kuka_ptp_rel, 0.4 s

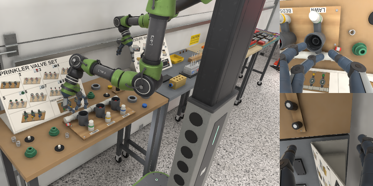R joints 0 49 27 0 -116 0, 643 -224 171, 0 0 -100, 100 0 0, 126, tips 0 -75 146, 12 74 147, -12 74 147. L joints 15 -6 99 -33 -86 -112, 395 359 108, -11 -10 -99, 8 99 -11, 25, tips 0 12 146, 12 -49 147, -12 -11 147. Torso joints 840. Camera -433 893 792, 55 -67 -50, -73 -67 11

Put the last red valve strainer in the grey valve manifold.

R: PTP_REL {A1 -0.01, A2 0.07, A3 -0.14, A4 0.00, A5 0.07, A6 0.01}
L: PTP_REL {A1 0.72, A2 4.39, A3 -5.77, A4 -0.67, A5 3.92, A6 -14.43}
L: GRIP(25.8)
